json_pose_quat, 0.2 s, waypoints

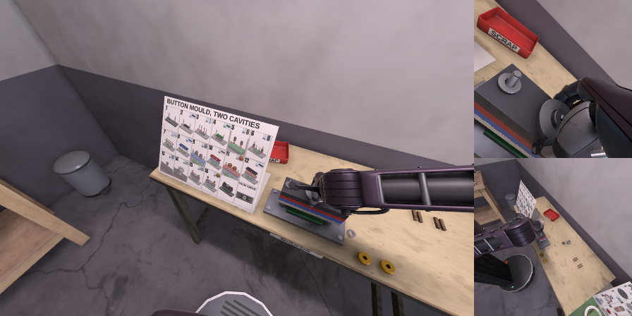R 460 -51 122, 0 1 -100, 100 0 0, 48, tips 13 10 105, 17 70 105, 3 72 105, -11 72 102, -23 72 92. Base. Camera 124 33 559, 63 30 -72, 43 -90 0
{"arm": {"position": [0.460, -0.051, 0.122], "rotation": [0.001, -0.708, -0.706, -0.002], "gripper": 0.048, "thumb": [0.013, 0.010, 0.105], "index": [0.017, 0.070, 0.105], "middle": [0.003, 0.072, 0.105], "ring": [-0.011, 0.072, 0.102], "little": [-0.023, 0.072, 0.092]}, "base": [0.000, 0.000, 0.000]}

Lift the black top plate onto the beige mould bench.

{"arm": {"position": [0.459, -0.052, 0.124], "rotation": [0.001, -0.710, -0.705, -0.002], "gripper": 0.033, "thumb": [0.017, 0.053, 0.089], "index": [0.017, 0.043, 0.099], "middle": [0.004, 0.056, 0.102], "ring": [-0.010, 0.065, 0.101], "little": [-0.023, 0.069, 0.093]}}
